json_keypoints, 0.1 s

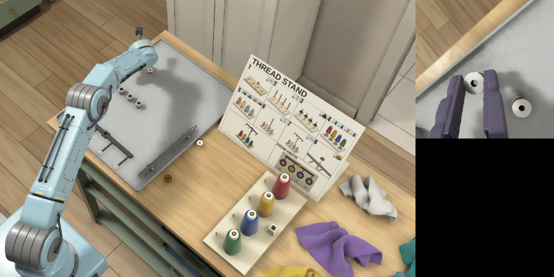R 771 347 48, 31 53 -79, 87 -50 0, 20. Base. Camera -21 -639 1464, 42 34 -84, 66 -75 2
{"arm": {"points": [733.9, 283.8, 143.1, 753.6, 357.4, 48.3, 788.1, 337.6, 48.4]}, "base": [0.0, 0.0, 0.000]}

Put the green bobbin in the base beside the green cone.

{"arm": {"points": [732.0, 276.1, 147.1, 757.9, 345.8, 52.3, 775.6, 336.4, 52.4]}}
